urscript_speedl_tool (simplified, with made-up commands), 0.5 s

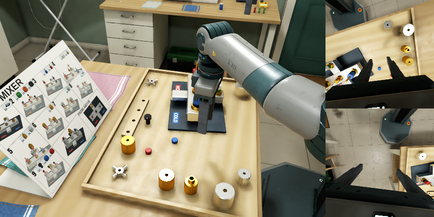R 379 423 1232, 0 100 0, -42 0 -91, 128. L 121 543 614, 0 100 1, -37 1 -93, 54. Base. Camera 687, 0 63 78, 100 0 0

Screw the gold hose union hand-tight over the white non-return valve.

right: speedl(in_tool([0.000, 0.001, 0.000, 0.00, 0.00, 0.00]), a=5)
right: rq_move(0)
left: speedl(in_tool([0.009, 0.223, 0.090, 0.00, -0.01, -0.25]), a=5)
left: rq_move(148)
set_base([0.000, 0.000, 0.000])
